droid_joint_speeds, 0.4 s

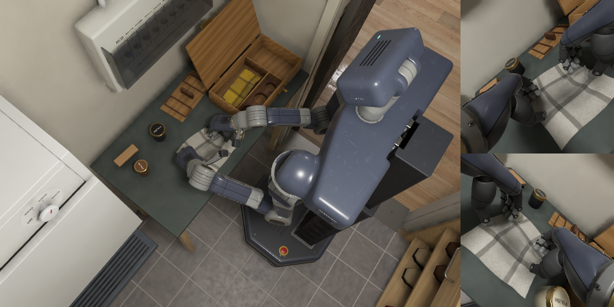R joints -44 16 -6 96 -15 -77 36, 407 110 871, 0 13 -99, 97 25 3, 30, tips 15 25 124, 21 69 125, 4 69 126, -12 70 122, -27 72 109. L joints 88 1 -65 113 30 -84 -29, 417 236 872, 0 -16 -99, -97 25 -4, 36, tips 15 -21 125, 21 -72 125, 4 -73 125, -12 -73 121, -27 -75 110. Torso joints 611. Base. Camera 65 541 2120, 20 -30 -93, -79 -61 3

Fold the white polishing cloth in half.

[0.00, -0.02, 0.00, -0.01, 0.00, 0.04, 0.01, 0.69, 0.000, 0.000, 0.000, 0.000, 0.000, 0.000, 0.000, 0.000, 0.000, 0.000, 0.000, 0.000, 0.000, 0.000, 0.000, 0.01, -0.06, 0.02, -0.03, -0.03, 0.02, -0.07, 0.62, 0.000, 0.000, 0.000, 0.000, 0.000, 0.000, 0.000, 0.000, 0.000, 0.000, 0.000, 0.000, 0.000, 0.000, 0.000, 0.000, 0.000, 0.000, 0.000]
